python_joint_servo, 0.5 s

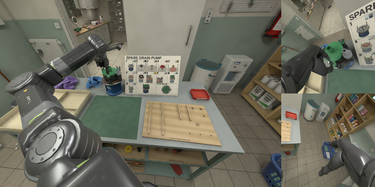R joints 6 125 30 105 117 -75 31, 376 -332 449, 0 0 -100, 100 0 0, 96, tips 15 -12 123, 21 106 124, 4 106 125, -13 107 122, -28 104 102. L joints 106 98 -88 100 55 -90 63, 336 659 227, 0 2 -100, -39 -92 -2, 16, tips 15 -25 124, 15 -67 125, 7 -45 63, -10 -42 56, -22 -42 51. Torso joints 312. Base. Head 45 40. Camera 63 61 561, 52 54 -66, 71 -71 -2
right.servo_j([0.098, 2.187, 0.523, 1.841, 2.036, -1.311, 0.539])
right.gripper.move(0.096)
right.move_thumb(0.015, -0.012, 0.123)
right.move_index(0.021, 0.106, 0.124)
right.move_middle(0.004, 0.106, 0.125)
right.move_ring(-0.013, 0.107, 0.122)
right.move_little(-0.028, 0.104, 0.102)
left.servo_j([1.852, 1.717, -1.540, 1.737, 0.968, -1.576, 1.099])
left.gripper.move(0.016)
left.move_thumb(0.015, -0.025, 0.124)
left.move_index(0.015, -0.067, 0.125)
left.move_middle(0.007, -0.045, 0.063)
left.move_ring(-0.010, -0.042, 0.056)
left.move_little(-0.022, -0.042, 0.051)
torso.move(0.312)
base.move(0.000, 0.000, 0.000)
head.move(0.787, 0.699)

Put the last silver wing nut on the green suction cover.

left.servo_j([1.831, 1.731, -1.561, 1.750, 0.964, -1.540, 1.123])
left.gripper.move(0.000)
left.move_thumb(0.016, -0.037, 0.122)
left.move_index(0.017, -0.055, 0.122)
left.move_little(-0.021, -0.042, 0.051)
base.move(0.000, 0.000, 0.001)
